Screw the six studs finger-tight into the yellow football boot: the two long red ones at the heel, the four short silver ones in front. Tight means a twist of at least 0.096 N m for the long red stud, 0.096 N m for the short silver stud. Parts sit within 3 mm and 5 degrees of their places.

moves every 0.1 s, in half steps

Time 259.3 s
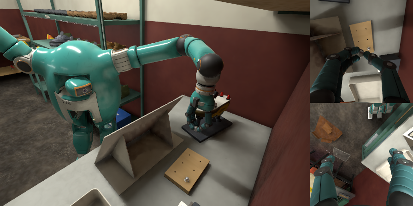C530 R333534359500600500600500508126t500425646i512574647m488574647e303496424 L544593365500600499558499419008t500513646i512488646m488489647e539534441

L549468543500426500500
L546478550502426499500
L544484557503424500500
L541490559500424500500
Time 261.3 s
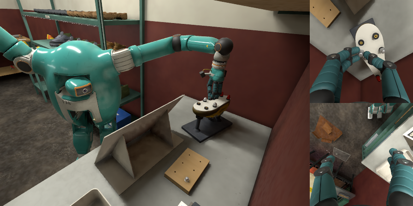C530 R333534359500600500600500508126t500425646i512574647m488574647e303496424 L574589420500600501488499599007t500513646i512488646m488489647e534539482

hold
hold
L497510500498500501500
L492520499
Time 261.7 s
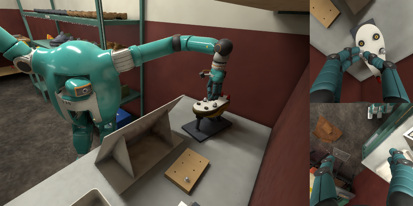C530 R333534359500600500600500508126t500425646i512574647m488574647e303496424 L574591420499600500488500599007t500513646i512488646m488489646e534539483

L487530497
L487536497t500491496i500505499m500509497e499508506
L492532499e499508506
L497520500e500504503
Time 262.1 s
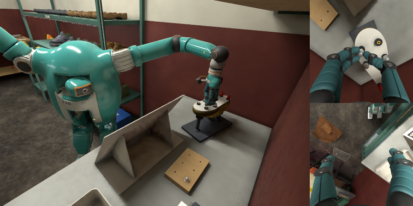C530 R333534359500600500600500508126t500425646i512574647m488574647e303496424 L571597420499600500488500599007t500513645i512488647m488490647e534540484

L500510500
hold
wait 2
L501502502
L500504503
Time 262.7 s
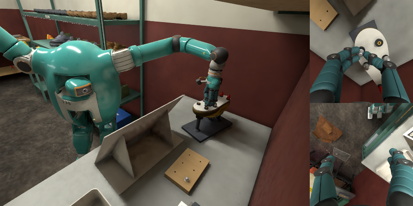C530 R333534359500600500600500508126t500425646i512574647m488574647e303496424 L571598420499600500488500599007t500513645i512488647m488490647e534540484

L498506501
L500508500
L500508500
L500510500
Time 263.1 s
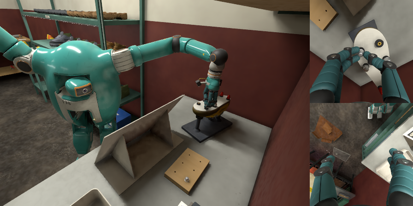C530 R333534359500600500600500508126t500425646i512574647m488574647e303496424 L571600420499600500488500599006t500513645i512488647m488490647e534540484

L500508500
L500500500
hold
L499500498
hold
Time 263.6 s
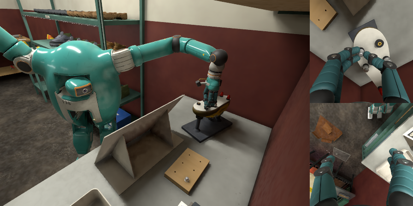C530 R333534359500600500600500508126t500425646i512574647m488574647e303496424 L571600420500600500488500599006t500513645i512489647m488490647e534540484

hold
hold
L499502498500516500500
L499502498500536500500
L497502500500564500500
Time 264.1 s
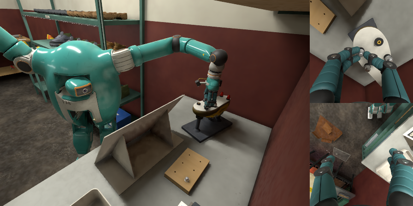C530 R333534359500600500600500508126t500425646i512574647m488574647e303496424 L572600420500600500501500600006t500513645i512489647m488491647e534540484

L497502500500588500500e501508502
L497504500500600500500
L497504500500604500500e502508499
L497504500501604502500
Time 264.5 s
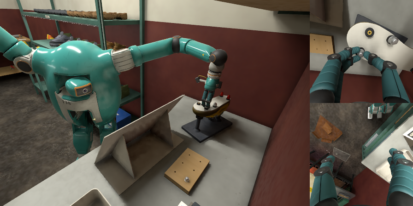C530 R333534359500600500600500508126t500425646i512574647m488574647e303496424 L572600420500600500567500574006t500513645i512489646m488491646e534541485

L496504501501602502500e503508500
L496504501500604500500
L497504503500604500500e500508503
L495502504502606499500
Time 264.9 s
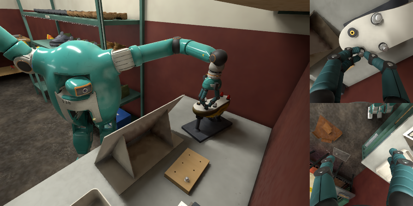C530 R333534359500600500600500508126t500425646i512574647m488574647e303496424 L572600420500600499599500516006t500514645i512490646m488492646e534543485

L495502504503604500500e500508503
L497502503501602502500
L497502503501602502500e501506502
L497502503500604500500
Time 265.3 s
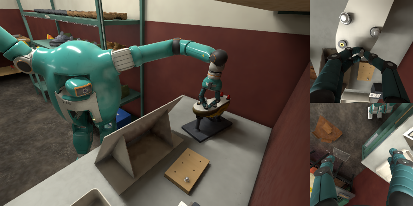C530 R333534359500600500600500508126t500425646i512574647m488574647e303496424 L571600420500600500575500434006t500514645i512490646m488492646e534544485

L497502503500604500500e500506503
L497502503500602500500
L497502503500602500500e500508500
L497502503500604500500
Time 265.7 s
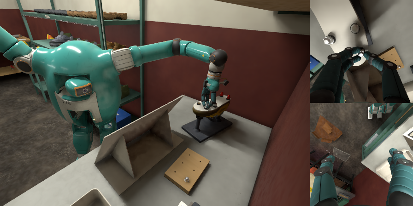C530 R333534359500600500600500508126t500425646i512574647m488574647e303496424 L571601420500600500507500400006t500514645i512490646m488492646e534545485

L498502501501604502500e502506499
L498502501501604502500
L500502503500604500500e500506503
L500502503500602500500
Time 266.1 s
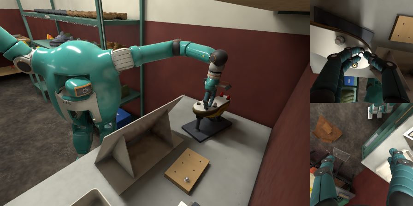C530 R333534359500600500600500508126t500425646i512574647m488574647e303496424 L571601420500600500441500419006t500513645i512489647m488492646e535546485

L500502503498602501500e500508503
L500502503498602501500
L500502503500600500500e501506502
L498502501500602500500
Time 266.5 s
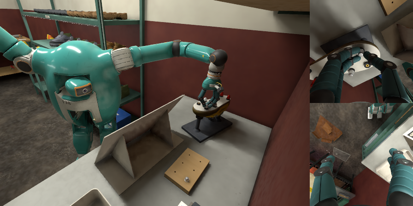C530 R333534359500600500600500508126t500425646i512574647m488574647e303496424 L571601420499600500401499484006t500513645i512489647m488492646e535547485

L500502500500602500500e500506500
L500502500500602500500
L500500500498594501500e500506500
L499492498500560503500
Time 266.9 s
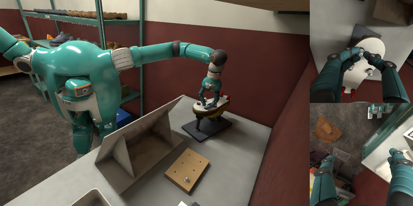C530 R333534359500600500600500508126t500425646i512574647m488574647e303496424 L571601420500600500418500557006t500513645i512489647m488491646e535548485

L499484498
L497484497500504500500
L497492500t500494498i500504498m500504498
Li500503498
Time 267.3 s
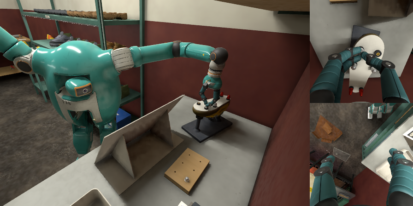C530 R333534359500600500600500508126t500425646i512574647m488574647e303496424 L571598420499600501430499571000t500506643i512491646m488493646e535547485

Lm500505498
L499498498500498500500
L499498498500494500500t500502501i500500499m500500499
L500498497500488500500t500510502i500493501m500492500
L500498497500468500500t500516502i500488501m500487500
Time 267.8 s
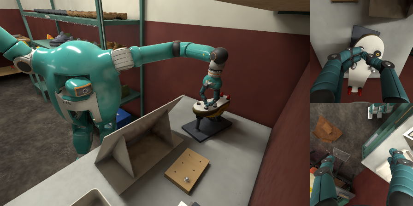C530 R333534359500600500600500508126t500425646i512574647m488574647e303496424 L571598420499600501427499568000t500508643i512491645m488492646e535547484

L500500500500442500500t500515502i500488502m500487501e500502500
L501500502500416500500t500509501i500492501
L501502502500396500500e498500504
L501500502502388499500
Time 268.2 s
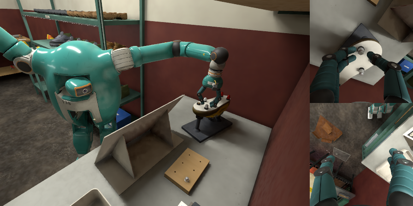C530 R333534359500600500600500508126t500425646i512574647m488574647e303496424 L571598420499600500401499514026t500522645i512479647m488479646e535547484

L501500502502386499500e498496501
L500500500500384500500
L497500500500386500500e500500503
L499500498500386500500
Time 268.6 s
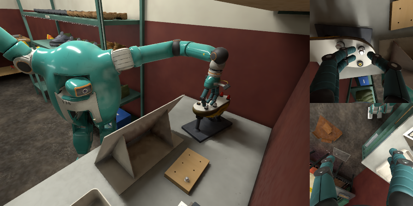C530 R333534359500600500600500508126t500425646i512574647m488574647e303496424 L571598420499600500426499433027t500523645i512479647m488479647e535546485

L500500500500386500500e498496501
L500500500502386499500
L500498500502388499500e498496501
L500498500500386500500
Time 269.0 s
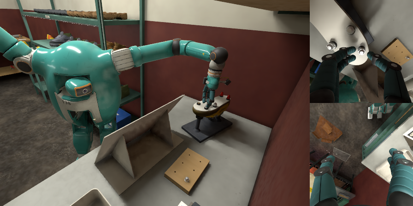C530 R333534359500600500600500508126t500425646i512574647m488574647e303496424 L571598420500600500493500400027t500523645i512479647m488479647e534545485

L501502502500386500500e500496500
L500502500500386500500
L500502500500386500500e500498500
L500502500500386500500
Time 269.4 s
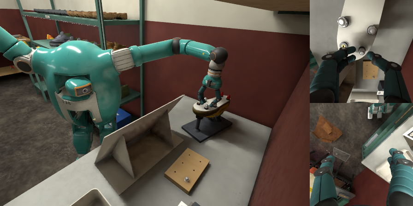C530 R333534359500600500600500508126t500425646i512574647m488574647e303496424 L571598420500600500579500439027t500523645i512479647m488479647e534543485

L502500499500386500500e499494498
L500500500500384500500
L500500500500386500500e500494497
L500502500501386502500
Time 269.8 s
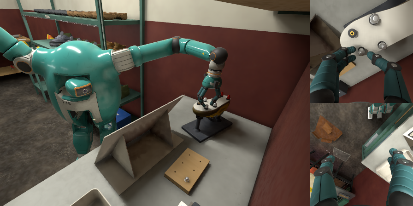C530 R333534359500600500600500508126t500425646i512574647m488574647e303496424 L571598420500600500598500522027t500523645i512479647m488479647e534542485

L499506498501386502500e500496497
L499508498502386499500
L499508498502392499500e500498500
L499506498500420500500
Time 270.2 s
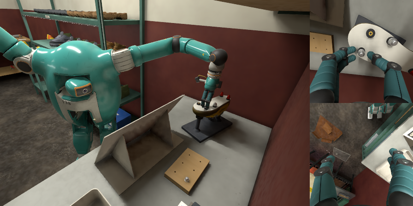C530 R333534359500600500600500508126t500425646i512574647m488574647e303496424 L571600420500600501547499588027t500523645i512479647m488479647e534541484

L502506499500450500500
L501504502500476500500
L500502500
hold
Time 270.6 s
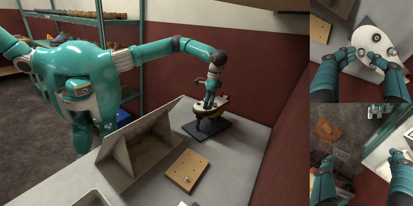C530 R333534359500600500600500508126t500425646i512574647m488574647e303496424 L571601420500600501526499597027t500523645i512479647m488479647e534540484

hold
Lt500496500i500505500m500504500
Lt500489500i500511500m500511500
Lt500494499i500505499m500504499
Lt500498500i500503500m500502500
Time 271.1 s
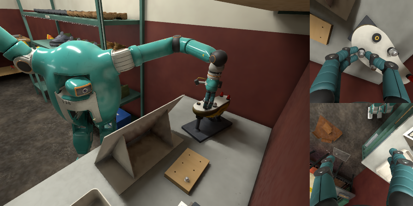C530 R333534359500600500600500508126t500425646i512574647m488574647e303496424 L571601420500600501526499597013t500516646i512486647m488486647e534540484

Lt500497499i500502499m500502499
Lt500488496i500509497m500509498
Lt500480491i500515494m500515494
Lt500477489i500517493m500516493
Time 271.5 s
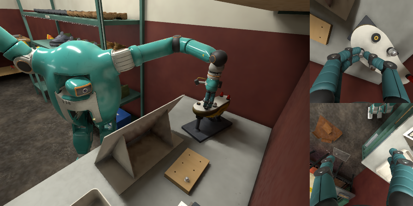C530 R333534359500600500600500508126t500425646i512574647m488574647e303496424 L571601420500600501526499597005t500513645i512491645m488489645e534540484

L499498498500504500500i500512494
L499498498500520500500i500513494m500515493
L497498497500540500500
L497498497500568500500e502508499
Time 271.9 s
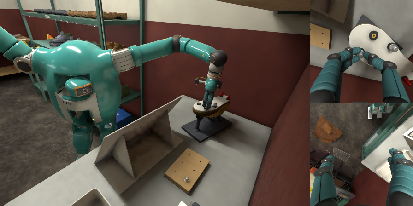C530 R333534359500600500600500508126t500425646i512574647m488574647e303496424 L571601420500600501546500589005t500513645i512491645m488490645e534540484

L497498497500592500500
L497498497500602500500e501508502
L497496497500602500500
L497496497500604500500e502506499
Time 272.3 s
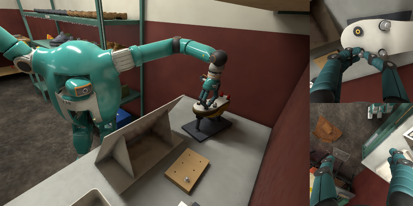C530 R333534359500600500600500508126t500425646i512574647m488574647e303496424 L572601420500600500595500533005t500513645i512491645m488490645e534542485

L497498497500604500500
L496496495498604501500e502508499
L496496495498604501500
L495498497500602500500e501506502
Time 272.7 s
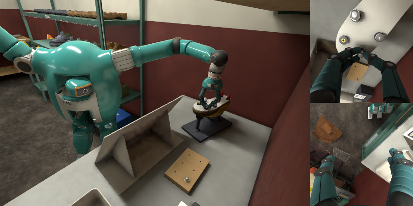C530 R333534359500600500600500508126t500425646i512574647m488574647e303496424 L572601420499600500594501465005t500513645i512491645m488490645e534543484

L495498497499602498500
L495498497500604500500e500506503
L494498499500606500500
L494498499498604501500e500506503
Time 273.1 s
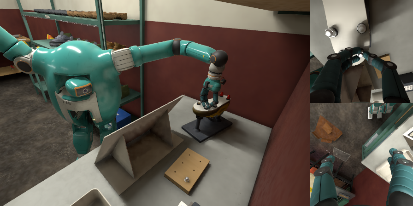C530 R333534359500600500600500508126t500425646i512574647m488574647e303496424 L572601419500600500542500409005t500512645i512491645m488490645e535544484

L494498499498602501500
L494498499498602501500e501508502
L496498501498604501500
L496496501498604501500e500506500
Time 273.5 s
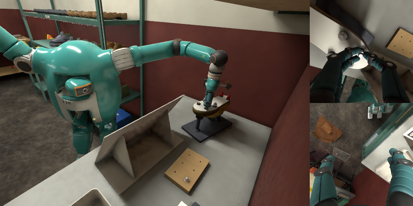C530 R333534359500600500600500508126t500425646i512574647m488574647e303496424 L571601419500600500457500410005t500512644i512491645m488489645e535545484

L496496501500602500500
L497496503500602500500e500508500
L497496503498602501500
L498496501498604501500e501506502
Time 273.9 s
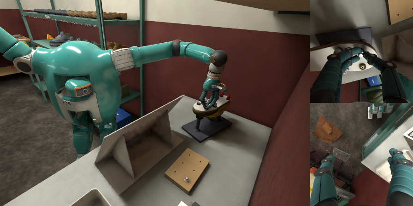C530 R333534359500600500600500508126t500425646i512574647m488574647e303496424 L571601419500600500406500467005t500512644i512491645m488489646e535546484

L498496501498602501500
L500498500500602500500e502504499
L500498500500602500500
L502496499501602502500t500483492i500512495m500514494e500504497
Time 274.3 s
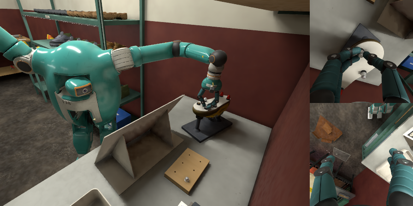C530 R333534359500600500600500508126t500425646i512574647m488574647e303496424 L571601420500600500410500543005t500512644i512491645m488489646e535547485

L502496499501594502500t500482490i500513494
L502496499500558500500t500480490i500514494m500515493
L500496497498520501500t500480490i500513494
Lt500481490
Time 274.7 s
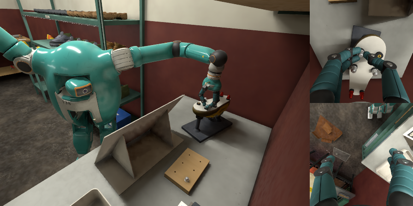C530 R333534359500600500600500508126t500425646i512574647m488574647e303496424 L571601420499600500431499572005t500512645i512491645m488490646e535547485

L500496497500500500500
Lt500486493i500509496m500511495
L500496497500496500500t500495498i500503499m500504499
L500496497500488500500t500501500i500499500m500499500
L500496497500466500500t500502500i500498500m500498500e503502497
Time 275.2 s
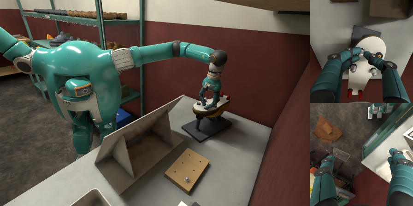C530 R333534359500600500600500508126t500425646i512574647m488574647e303496424 L571601420499600500428500570007t500514645i512491645m488489646e535547485

L500496497500442500500t500503500i500496500m500496500
L502498499500416500500t500503499i500495500m500496499e500498497
L500502500503396500500t500507500i500491501m500492500
L500502500501388502500t500507500i500491501m500493501e500498500
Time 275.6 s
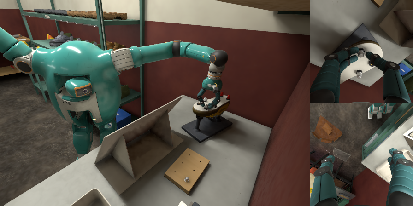C530 R333534359500600500600500508126t500425646i512574647m488574647e303496424 L571601419499600501400499505019t500520645i512484646m488483646e535546484

L500500500500386500500t500504500
L500502503500386500500e500498503
L500502503502386499500
L500500500500384500500e498498501
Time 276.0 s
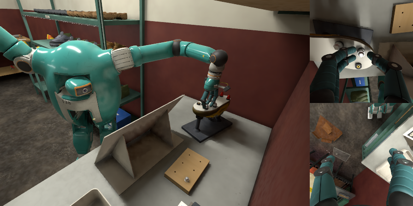C530 R333534359500600500600500508126t500425646i512574647m488574647e303496424 L571601420499600500432500427026t500522645i512479646m488479647e535546484

L499500498500386500500
L500500500500386500500e498498501
L501498502500386500500
L500500500500386500500e500496500
